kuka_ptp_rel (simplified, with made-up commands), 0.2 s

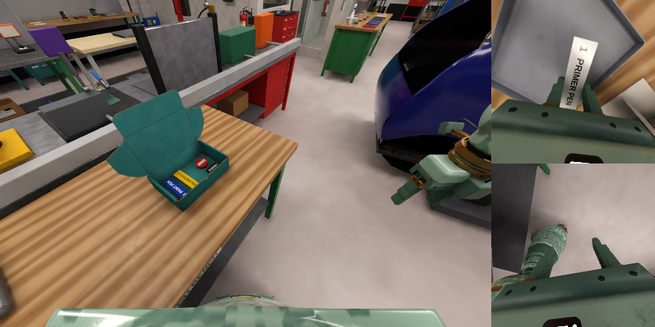R joints 99 89 -87 132 134 -117 83, 315 -383 232, 1 -1 -100, -1 -100 1, 70. L joints 81 122 -107 76 126 -76 -37, 57 742 109, 0 1 -100, -15 -99 -1, 33. Torso joints 386. Base. Head 0 48. Camera 128 0 561, 67 0 -75, 0 -100 0

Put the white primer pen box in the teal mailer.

R: PTP_REL {A1 0.01, A2 0.11, A3 0.01, A4 -0.01, A5 0.00, A6 0.02, A7 -0.13}
L: PTP_REL {A1 -4.05, A2 0.58, A3 2.08, A4 13.52, A5 -5.76, A6 4.72, A7 11.77}
L: GRIP(27.0)
